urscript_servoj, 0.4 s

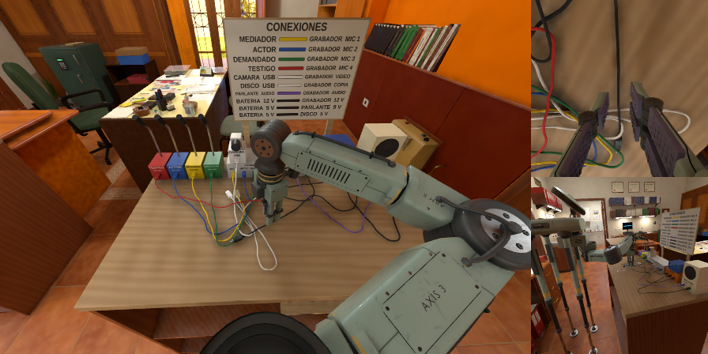R joints 67 99 -74 128 106 -97 -58, 590 -12 58, 1 0 -100, -86 -51 -1, 26. Torso joints 619. Base. Head 0 41. Camera 240 0 506, 75 0 -66, 0 -100 0
servoj([1.1710, 1.7198, -1.2973, 2.2285, 1.8521, -1.6865, -1.0138])
rq_move(200)
set_torso([0.619])
set_base([0.000, 0.000, 0.0000])
set_head([0.0009, 0.7192])

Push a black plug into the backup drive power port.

servoj([1.1625, 1.6828, -1.3584, 2.2493, 1.7869, -1.6591, -1.0002])
set_base([0.000, 0.000, -0.0001])
